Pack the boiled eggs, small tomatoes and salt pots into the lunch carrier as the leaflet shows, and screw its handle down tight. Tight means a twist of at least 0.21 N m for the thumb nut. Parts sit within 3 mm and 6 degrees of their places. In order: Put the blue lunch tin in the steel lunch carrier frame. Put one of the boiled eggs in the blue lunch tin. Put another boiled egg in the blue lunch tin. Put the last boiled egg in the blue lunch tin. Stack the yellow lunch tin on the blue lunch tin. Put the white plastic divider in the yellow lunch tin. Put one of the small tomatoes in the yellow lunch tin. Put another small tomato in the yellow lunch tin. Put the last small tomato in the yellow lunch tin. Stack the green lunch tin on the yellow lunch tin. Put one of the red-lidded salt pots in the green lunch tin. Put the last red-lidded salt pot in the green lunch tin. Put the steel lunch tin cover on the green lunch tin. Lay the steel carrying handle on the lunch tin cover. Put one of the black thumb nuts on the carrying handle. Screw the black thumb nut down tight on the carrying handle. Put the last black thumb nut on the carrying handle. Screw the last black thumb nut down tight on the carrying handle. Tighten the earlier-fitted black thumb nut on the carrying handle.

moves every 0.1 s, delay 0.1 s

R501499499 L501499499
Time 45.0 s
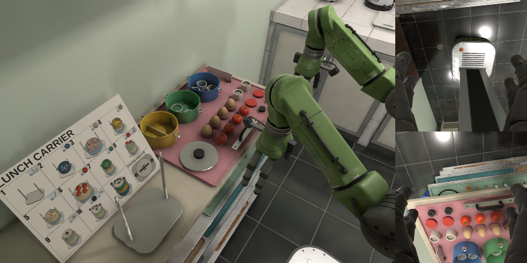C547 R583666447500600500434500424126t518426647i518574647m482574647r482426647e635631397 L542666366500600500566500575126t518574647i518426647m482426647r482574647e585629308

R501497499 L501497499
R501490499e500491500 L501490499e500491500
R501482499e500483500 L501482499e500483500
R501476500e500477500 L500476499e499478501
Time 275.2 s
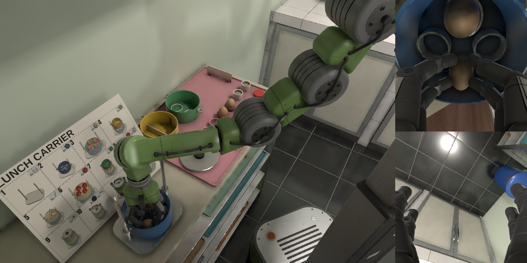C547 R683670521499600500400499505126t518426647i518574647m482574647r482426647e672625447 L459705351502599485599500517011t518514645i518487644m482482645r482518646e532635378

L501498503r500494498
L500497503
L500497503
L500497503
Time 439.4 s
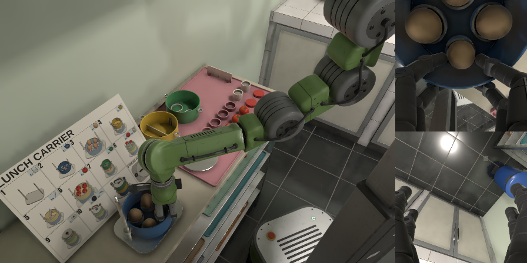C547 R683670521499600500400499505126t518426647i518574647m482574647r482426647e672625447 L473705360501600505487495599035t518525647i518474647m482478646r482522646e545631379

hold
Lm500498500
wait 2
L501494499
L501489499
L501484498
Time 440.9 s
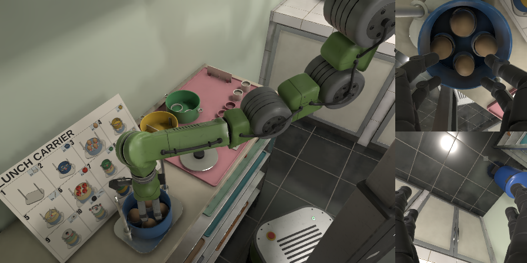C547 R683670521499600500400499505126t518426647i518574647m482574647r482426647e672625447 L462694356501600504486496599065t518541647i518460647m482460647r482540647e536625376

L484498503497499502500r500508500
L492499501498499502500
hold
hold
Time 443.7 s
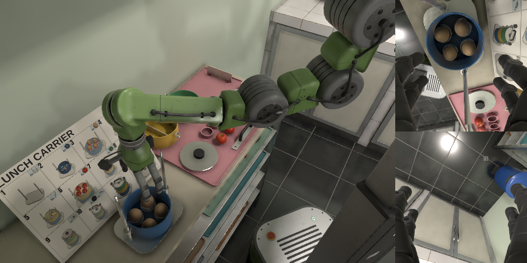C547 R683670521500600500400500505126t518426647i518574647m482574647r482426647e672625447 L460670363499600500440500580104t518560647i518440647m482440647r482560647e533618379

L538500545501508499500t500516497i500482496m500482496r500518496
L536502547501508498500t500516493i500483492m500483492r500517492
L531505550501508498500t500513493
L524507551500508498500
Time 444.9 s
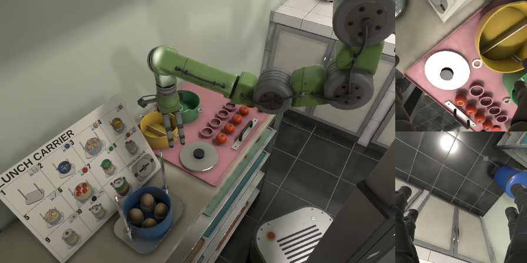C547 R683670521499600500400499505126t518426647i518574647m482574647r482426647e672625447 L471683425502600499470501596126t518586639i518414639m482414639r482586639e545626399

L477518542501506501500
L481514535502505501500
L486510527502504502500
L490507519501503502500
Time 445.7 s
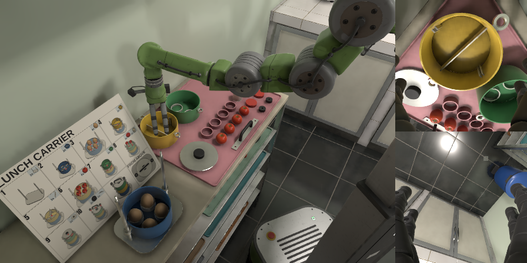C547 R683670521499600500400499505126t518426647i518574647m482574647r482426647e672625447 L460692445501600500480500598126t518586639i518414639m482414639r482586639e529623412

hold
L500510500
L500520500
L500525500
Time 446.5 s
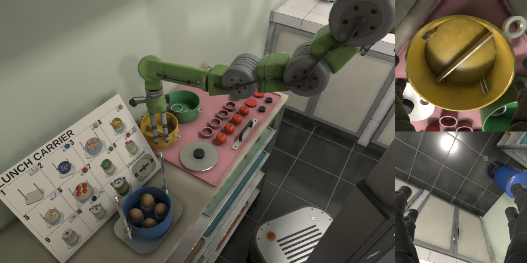C547 R683670521499600500400499505126t518426647i518574647m482574647r482426647e672625447 L459704445501600500480500598126t518586639i518414639m482414639r482586639e527625413

hold
L501499499
Lt500499501i500502502m500501501r500498501
Lt500497503i500505503m500503503r500496503
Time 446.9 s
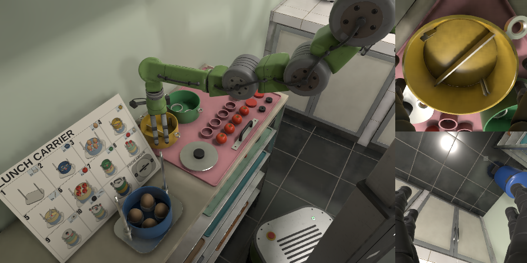C547 R683670521499600500400499505126t518426647i518574647m482574647r482426647e672625447 L459705445500600500480500598126t518586639i518414639m482414639r482586639e527625413

hold
Lt500496503i500506504m500504503r500497503
Lt500496503m500506504r500496503
Lt500496503i500504503m500507504r500494504
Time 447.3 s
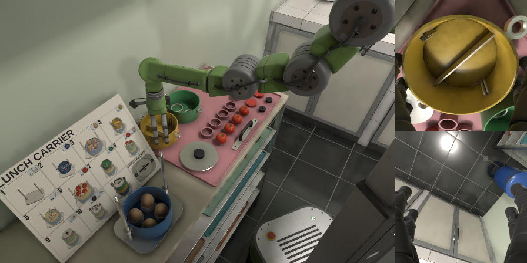C547 R683670521499600500400499505126t518426647i518574647m482574647r482426647e672625447 L459705445500600500480500598126t518582642i518419643m482418642r482582642e527625413

Lt500496502i500506503m500507503r500493503
Lt500496502i500502501m500502501r500493503
Lt500496502r500498501
Lt500501499i500502501m500501500
Lt500493502i500517506m500516506r500485505
Lt500484504i500533508m500531508r500470507
Lt500476506i500543508m500541508r500458508
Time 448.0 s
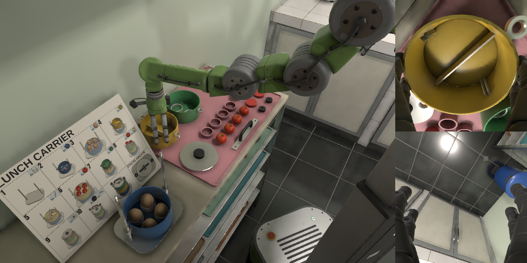C547 R683670521499600500400499505126t518426647i518574647m482574647r482426647e672625447 L459705445500600500480500598126t518576645i518424645m482424645r482577645e527625413

Li500540507r500459507
hold
Lt500477506
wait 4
L501498499
L501490499
L501482499
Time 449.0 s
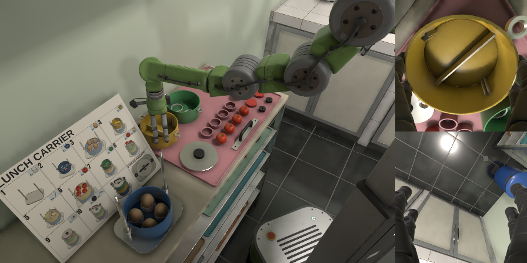C547 R683670521499600500400499505126t518426647i518574647m482574647r482426647e672625447 L459705445500600500480500598126t518575646i518426646m482426646r482575645e527625413

L500479500
L501483499
L500489499
hold
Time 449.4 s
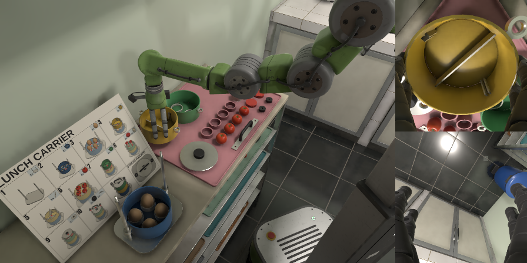C547 R683670521499600500400499505126t518426647i518574647m482574647r482426647e672625447 L459698445500600500480500598126t518575646i518426646m482426646r482575645e528624412

hold
hold
L502484500
L502469500
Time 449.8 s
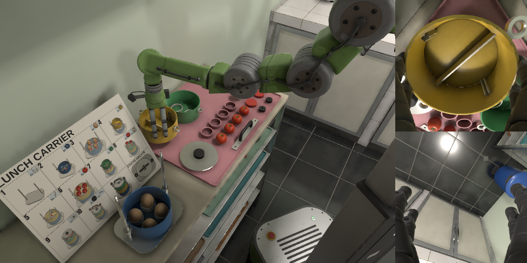C547 R683670521499600500400499505126t518426647i518574647m482574647r482426647e672625447 L459698445500600500480500598126t518575646i518426646m482426646r482575645e528624412

L501458500
L501456499
L501453499
L500452498
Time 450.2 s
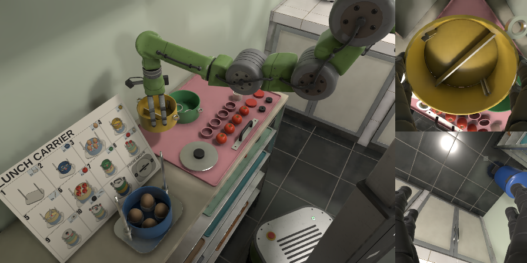C547 R683670521499600500400499505126t518426647i518574647m482574647r482426647e672625447 L459681445500600500480500598126t518575646i518426646m482426646r482575645e529620412

L501453496
L502454492
L502457487
L501461482500499499500
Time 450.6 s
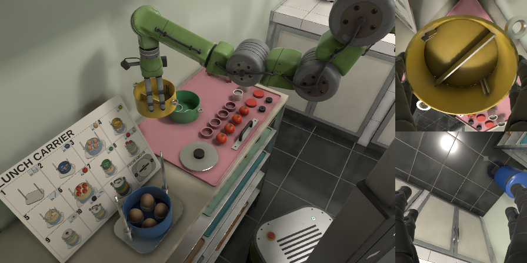C547 R683670521499600500400499505126t518426647i518574647m482574647r482426647e672625447 L459662443500600500480500598126t518575646i518426646m482426646r482575645e529613411

L502468479500493499500i500537507m500537507
L503473477500487499500
L502477475500483500500
L502480473499482500500
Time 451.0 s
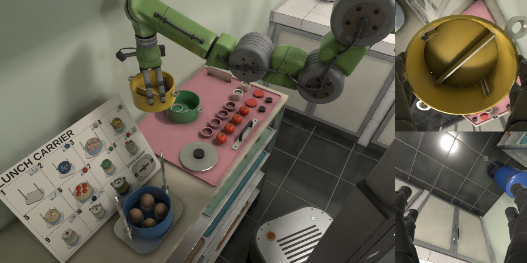C547 R683670521499600500400499505126t518426647i518574647m482574647r482426647e672625447 L460650435500600501469499595126t518574646i518426646m482426646r482575645e529607408

L502482470499481499500
L502484467500481499500e503487487
Re500502501 L501485465500482500500e505486485
L501488462499482500500e504490486
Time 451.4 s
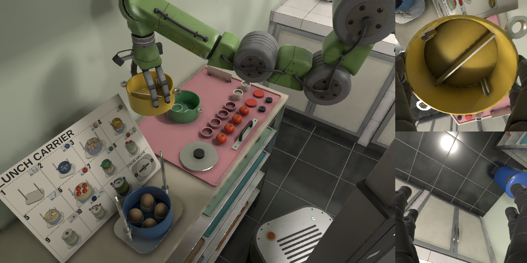C547 R683670521499600500400499505126t518426647i518574647m482574647r482426647e672625447 L460643423500600501444499583126t518574646i518426646m482426646r482575645e531604403

L502492462499482499500e503495486
L501492462499482499500e501497486
L501494462500482499500e502497486
L500494462500481500500
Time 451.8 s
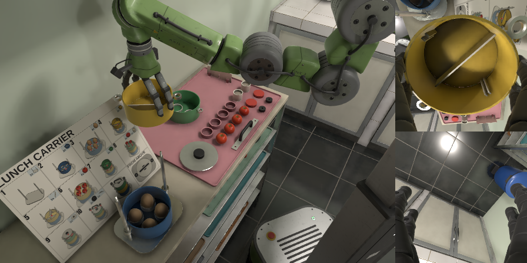C547 R683670521499600500400499505126t518426647i518574647m482574647r482426647e672625447 L460640407500600500425500566126t518574646i518426646m482426646r482575645e533601397

L501494463499482500500
L501494463499482500500
L501495464499482500500
L500496465499482500500
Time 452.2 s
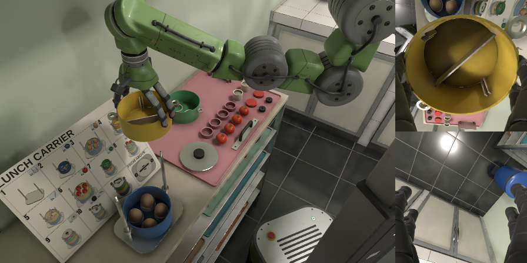C547 R683670521499600500400499505126t518426647i518574647m482574647r482426647e672625447 L460638392500600500410500544126t518575646i518426646m482426646r482575645e533600391

L499497464499482500500
L499498464500482500500
L500499465500482500500
L500499465500482500500
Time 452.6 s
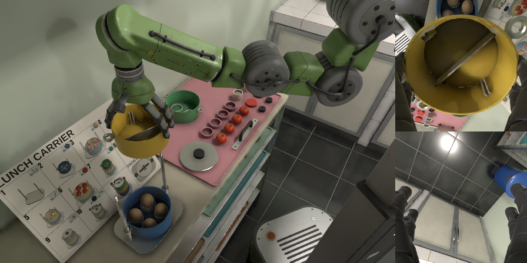C547 R683670521499600500400499505126t518426647i518574647m482574647r482426647e672625447 L460638377500600500402500519126t518575646i518426646m482426646r482575645e532600385

L500499465499482500500
L500499466499482500500e497496487
L501502469499483500500e498498489
L502506473499485501500i501537507m501537507r501459507e499501490
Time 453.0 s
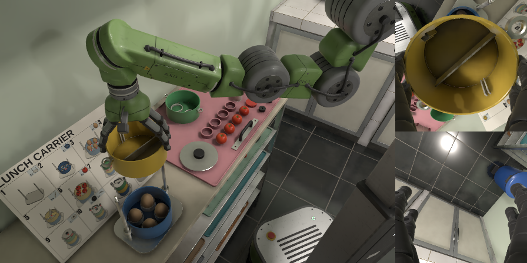C547 R683670521499600500400499505126t518426647i518574647m482574647r482426647e672625447 L459638363501600500400501493126t518575646i518426646m482426646r482575645e530600380

L502512483500491500500e501505494
L502514492e502505498
L502510497e503503500
Le502501501
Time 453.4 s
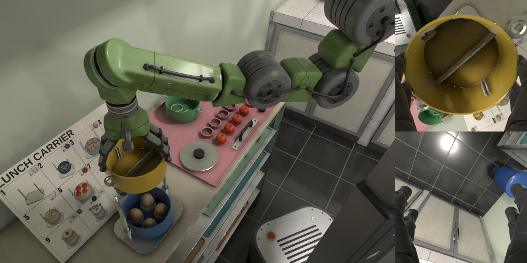C547 R683670521499600500400499505126t518426647i518574647m482574647r482426647e672626447 L460643357501600500402501482126t518574646i518426646m482426646r482575645e530601377

L502499500499500501500i501537507m501536507r501459507
hold
hold
hold
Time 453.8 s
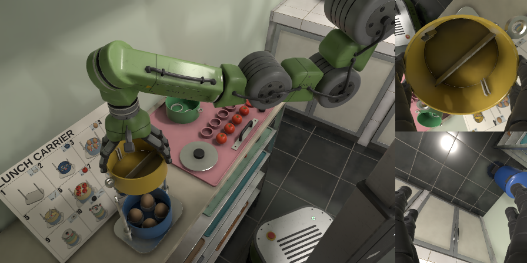C547 R683670521499600500400499505126t518426647i518574647m482574647r482426647e672625447 L460644357501600499402500482126t518574646i518426646m482426646r482575645e531602377

Lt499476506i501537507m501536507r501459507
L500504500i501537507m501536507r501459507
L499514501i501537507m501536507r501459507
L499524501i501537507m501536507r501459507
L500528500i501537507m501536507r501459507
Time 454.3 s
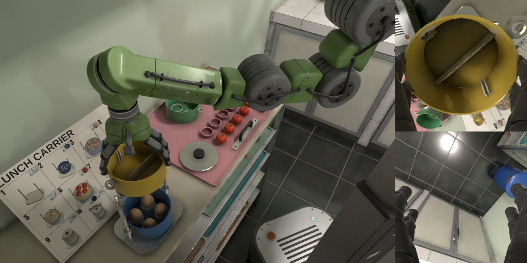C547 R683670521499600500400499505126t518426647i518574647m482574647r482426647e672625447 L459648358501600499402501482126t518574646i518426646m482426646r482575645e531603377

L501526499i501537507m501536507r501459507
L502522498501500501500i501536507m501536507r501459507
L503518498i501536507m501536507r501459507
L503515499i501536507m501536507r501459507
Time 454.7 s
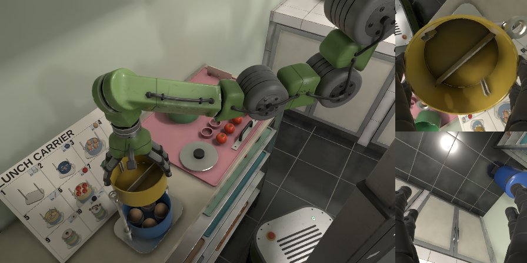C547 R683670521499600500400499505126t518426647i518574647m482574647r482426647e672625447 L459659358501600500402501482126t518574646i518426646m482426646r482575645e531610377

L502513500i501536507m501536507r501459507
L501511500i501536507m501536507r501459507
L501507500i501536507m501536507r501459507
Li501537507m501537507r501459507
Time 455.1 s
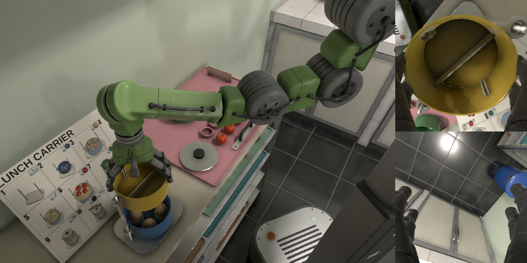C547 R683670521499600500400499505126t518426647i518574647m482574647r482426647e672625447 L459665358501600500402500482126t518574646i518426646m482426646r482574645e532614377

Li501537507m501536507r501459507
L501499500i501536507m501536507r501459507
Li501536507m501536507r501459507
L501506500i501536507m501536507r501459507
L501519499i501536507m501536507r501459507
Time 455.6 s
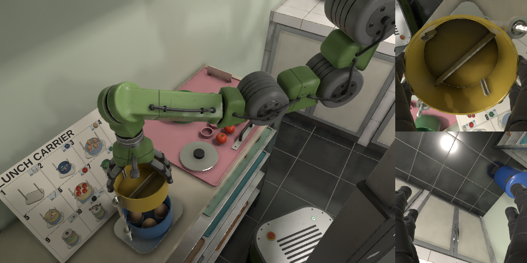C547 R683670521499600500400499505126t518426647i518574647m482574647r482426647e672625447 L459665358500600500402500482126t518574646i518426646m482426646r482574645e532615377

L501531499i501536507m501536507r501459507
L501536499i501536507m501536507r501459507
L501533500i501536507m501536507r501459507
L501527500i501536507m501536507r501459507
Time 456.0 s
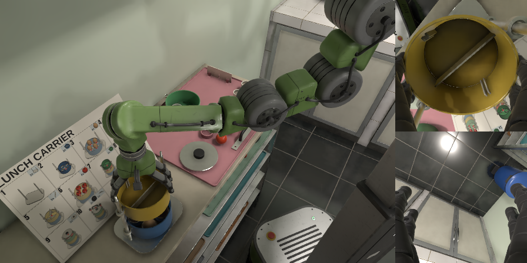C547 R683670521499600500400499505126t518426647i518574647m482574647r482426647e672625447 L459679358501600500402501482126t518574646i518426646m482426646r482574645e533620377

L501519500i501536507m501536507r501459507
L501513500i501537507m501536507r501459507
L501508500i501537507m501536507r501459507
L501506500i501536507m501536507r501459507
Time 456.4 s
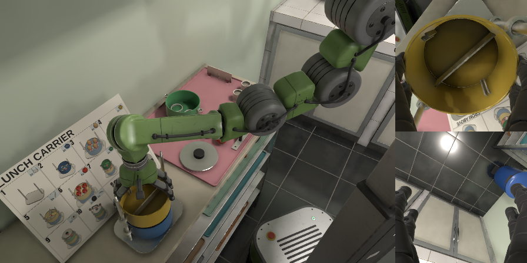C547 R683670521499600500400499505126t518426647i518574647m482574647r482426647e672625447 L459686358501600500402501482126t518574646i518426646m482426646r482574645e533623378

L500503500i501536507m501536507r501459507
Li501536507m501536507r501459507
Li501537507m501536507r501459507
Li501536507m501536507r501459507
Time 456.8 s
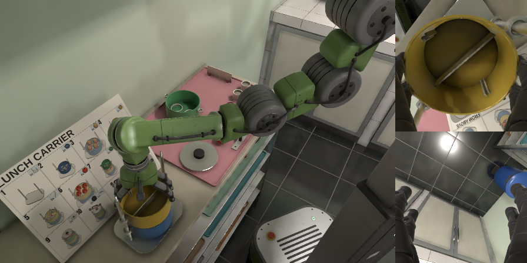C547 R684670521499600500400499505126t518426647i518574647m482574647r482426647e672625447 L459688358500600500402500482126t518574646i518426646m482426646r482574646e533624378

Li501537507m501536507r501459507
Lt500488504i501518506m501518506r501480506
Lt500501500i500500501m500500501r500500501
Li500499500m500499500r500501500
L501502500t500501500r500501500
Lt500501499i500501500m500501500r500501500
Lt500502499i500499500m500500499r500501500
Lt500508495i500494496m500495496r500506496
L501500500t500511493i500489493m500489493r500511492
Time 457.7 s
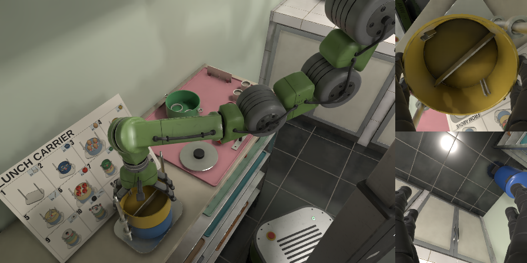C547 R684670521499600500400499505126t518426647i518574647m482574647r482426647e672625447 L459688358500600500402500482126t518577644i518421644m482421644r482579644e533624378

Lt500508494i500491493m500490494r500509493
Lt500503497i500496496m500495497r500505496
Li500500499r500501500
Lt500500501i500501501r500499501
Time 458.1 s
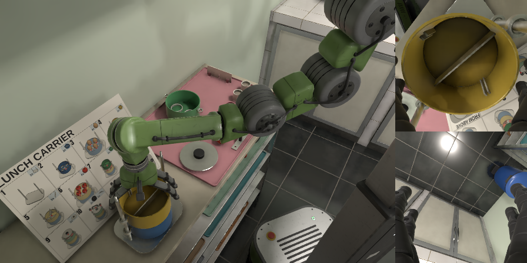C547 R683670521499600500400499505126t518426647i518574647m482574647r482426647e672625447 L459688358500600500402500482126t518587638i518412638m482412638r482588638e533624378

L501496499
L501491500
L501484499e500491500
L501478499
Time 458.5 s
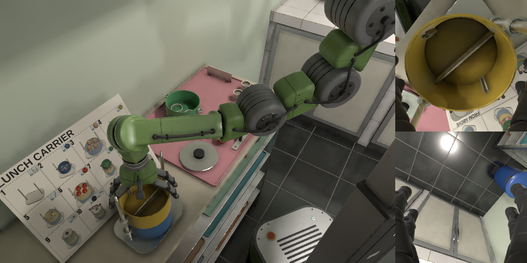C547 R683670521499600500400499505126t518426647i518574647m482574647r482426647e672625447 L459686358500600500402500482126t518587639i518413639m482412638r482587639e533624378

L501472499
L501469499
L501470500
L501476500
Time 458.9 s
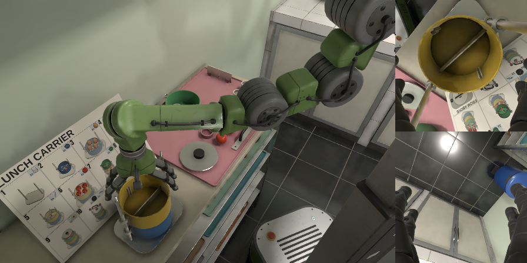C547 R683670521499600500400499505126t518426647i518574647m482574647r482426647e672625447 L459674358500600500402500482126t518587639i518413639m482412638r482587639e533619378

L501484500
hold
hold
hold
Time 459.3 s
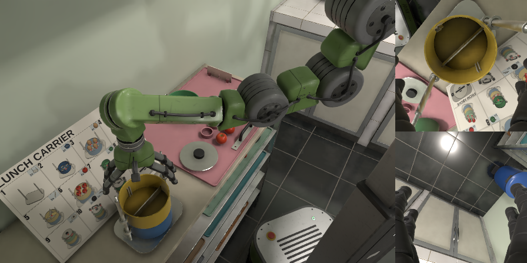C547 R683670521499600500400499505126t518426647i518574647m482574647r482426647e672625447 L459669358500600500402500482126t518587639i518413639m482412638r482587639e533616378

L503487503500499500500
L507477510500498500500
L513480526500493500500
L519493541500487500500
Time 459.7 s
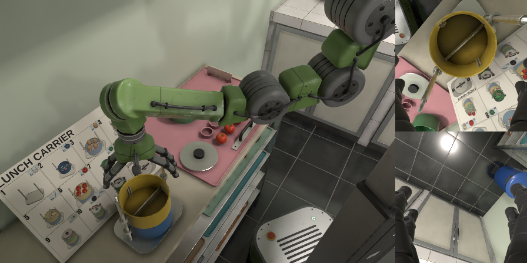C547 R683669521500600500400500505126t518426647i518574647m482574647r482426647e672625447 L460664361500600500402500479126t518587639i518413639m482412638r482587639e533615378

L522501550500484499500
L523503551500484499500
L522504551500485499500
L520505552501485499500
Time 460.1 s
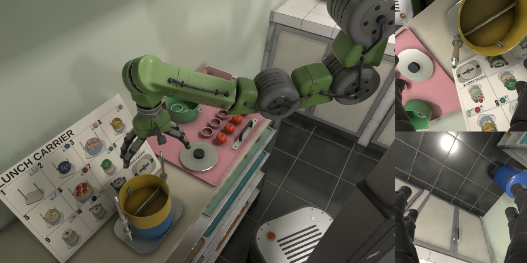C547 R684670521499600500400499505126t518426647i518574647m482574647r482426647e672625447 L468664381500600499409499459126t518587639i518413639m482412638r482587639e542618386

L519505551501484499500
L519505550501484500500
L521505550501485500500
L522504550501485499500
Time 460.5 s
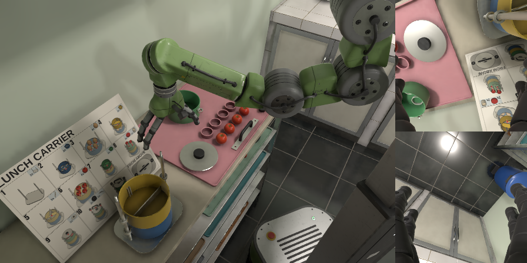C547 R683670521499600500400499505126t518426647i518574647m482574647r482426647e672625447 L476666403500600499420499439126t518587639i518413639m482412638r482587639e548623392

L522504550500485499500
L521504549500485499500
L520504544501487500500
L517504537501489500500
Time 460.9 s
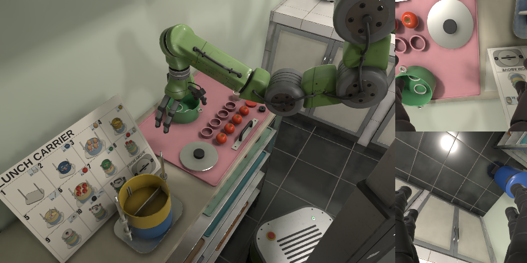C547 R684670521499600500400499505126t518426647i518574647m482574647r482426647e672625447 L484668424501600498435499424126t518587639i518413639m482412638r482587639e552626398

L513503528501491500500
L509502520501494500500
L505501510501497500500
hold
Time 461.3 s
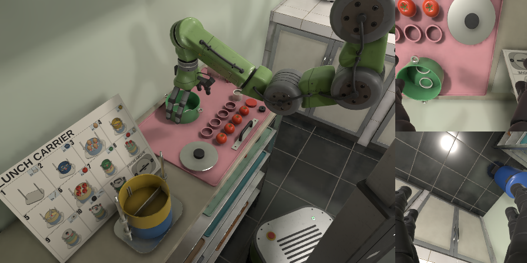C547 R684670521499600500400499505126t518426647i518574647m482574647r482426647e672625447 L489669435500600499444499417126t518587639i518413639m482412638r482587639e554629401

hold
hold
hold
hold
B507500500
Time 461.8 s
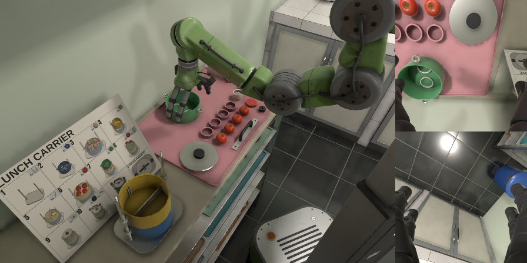C547 R684670521499600500400499505126t518426647i518574647m482574647r482426647e672625447 L489669435501600499445500417126t518587639i518413639m482412638r482587639e554629401

B520500500
B533500500
B541500500
B544501499
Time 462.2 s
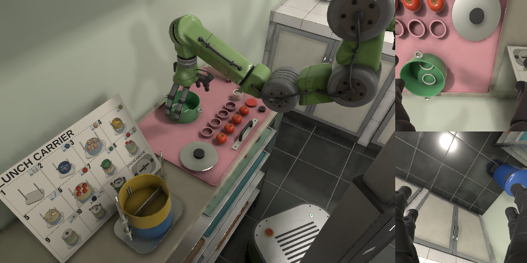C547 R682669526499600501400499505126t518426647i518574647m482574647r482426647e669625454 L487668440500600500445500417126t518587639i518413639m482412638r482587639e551629408

B542501499
B533500500
B520500500
hold
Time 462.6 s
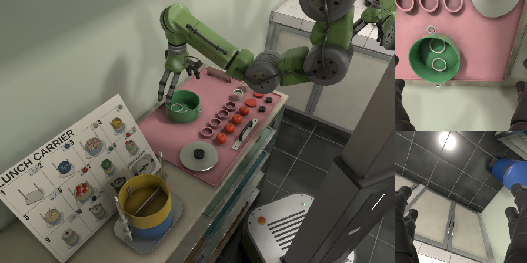C547 R674670545500600499400500505126t518426647i518574647m482574647r482426647e663625469 L479670459501600498444499417126t518587639i518413639m482412638r482587639e544629423

hold
hold
hold
hold
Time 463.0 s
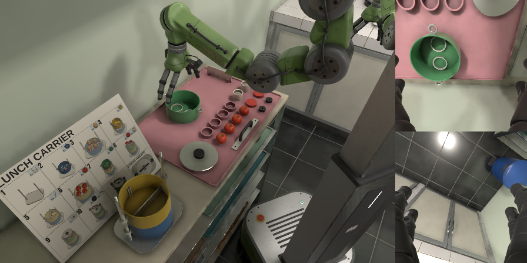C547 R675669543499600500400499505126t518426647i518574647m482574647r482426647e662625470 L480669458500600500444500417126t518587639i518413639m482412638r482587639e544629424

hold
hold
hold
hold
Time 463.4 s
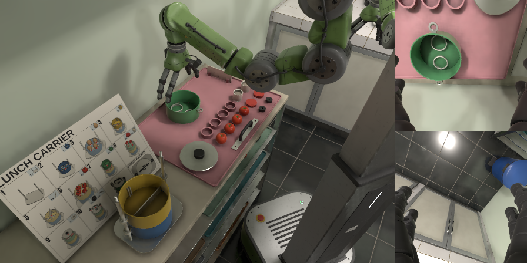C547 R674670545499600500400499505126t518426647i518574647m482574647r482426647e662625471 L479669460501600499444500417126t518587639i518413639m482412638r482587639e544629425

hold
L508502511t500497502i500502502m500502502r500497502
L515507528t500491505i500508505m500508505r500492505e504501507
L521512541t500487508i500512508m500512508r500488508
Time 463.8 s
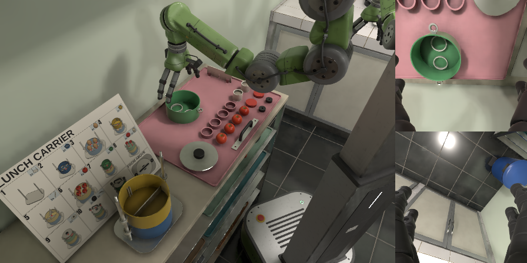C547 R674669544499600500400499505126t518426647i518574647m482574647r482426647e662625470 L480669460501600499445500417126t518587639i518413639m482413638r482587639e544629425

L524516546t500489506i500513506m500513507r500488506
L527517549t500492503i500513504m500512504r500488504
L528517549t500493501i500513502m500513502r500487502
L528516548i500511500m500511500r500489500
